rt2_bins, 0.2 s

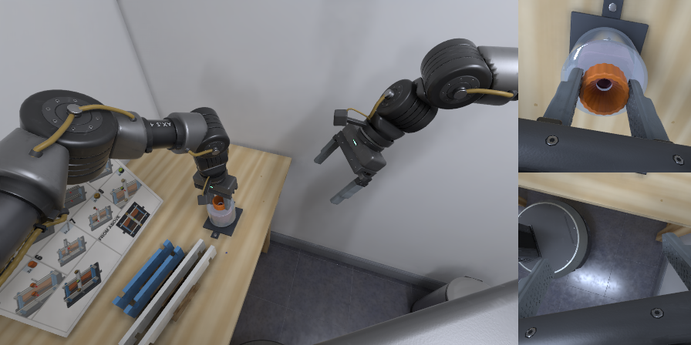R 435 -262 281, 6 50 -87, 99 -11 0, 110. L 558 -7 97, 0 0 -100, 60 80 0, 43. Base. Head -14 49. Camera 125 -19 710, 64 -16 -75, -25 -97 0

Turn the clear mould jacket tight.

0 128 128 128 128 128 128 0 129 127 128 128 128 88 178 128 128 128 128 128
